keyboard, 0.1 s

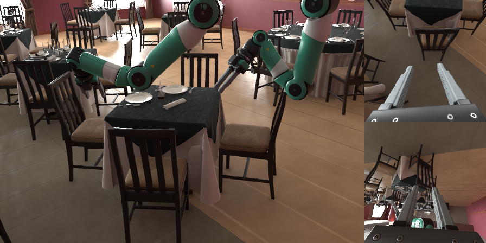R 127 449 1267, -67 69 -27, 37 0 -93, 31. L -376 480 1320, 1 80 61, 100 0 -1, 55. Base. Camera 1757, -2 42 91, 100 4 0

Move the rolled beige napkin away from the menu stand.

B 33 3 -1.4
